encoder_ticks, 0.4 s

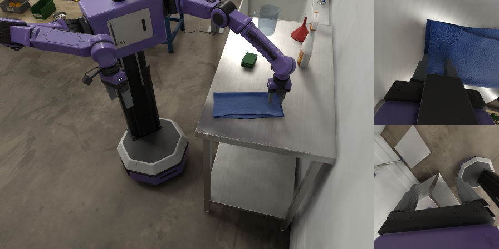R joints 140 46 54 110 -39 -92 -31, 491 -194 1182, 18 0 -98, -92 -35 -16, 86. L joints 101 22 -6 40 22 -72 -34, 619 476 931, 0 0 -100, -51 -86 0, 40. Torso joints 838. Camera 1306 -314 1951, -58 27 -77, 48 88 -5
3645,2568,2659,3294,1609,1004,1697,86,3202,2294,1980,2503,2295,1233,1661,40,838

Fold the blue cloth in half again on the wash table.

3642,2565,2659,3291,1610,1004,1696,86,3159,2296,1992,2460,2302,1230,1660,40,838
